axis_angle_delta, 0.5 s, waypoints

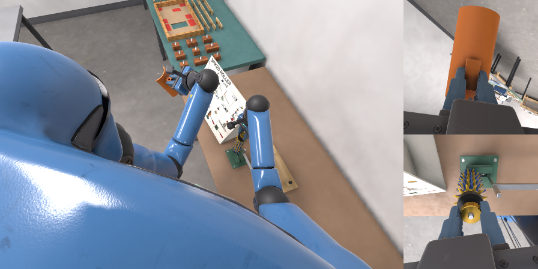R 501 57 1019, 0 0 -100, -49 -87 0, 28. L 470 408 1200, 14 82 -56, -95 -5 -32, 17. Base. Camera 84 33 1747, 39 23 -89, 51 -86 0

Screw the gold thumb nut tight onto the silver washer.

right position: 0.0 0.0 -0.3; rotation: 0.00 -0.01 -1.00 48.3; gripper: 2.2
left position: 0.0 0.0 0.0; gripper: 1.0
base: 0.0 0.0 0.0
